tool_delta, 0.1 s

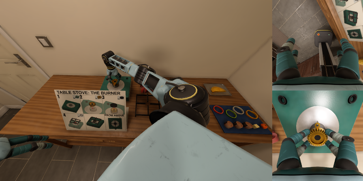R -182 543 562, 0 100 0, -100 0 6, 36, tips 19 -26 130, 19 26 130, -19 29 131, -19 -29 131. L -349 353 13, 0 100 0, 62 0 79, 112, tips 19 66 131, 19 -66 131, -19 -66 131, -19 66 131. Base. Head -52 50. Camera 671, 0 77 64, 100 0 0

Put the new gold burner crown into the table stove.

R499500503500500500485t500505499i499492498m499487497r499513497 L500500500500500500500 B500500500
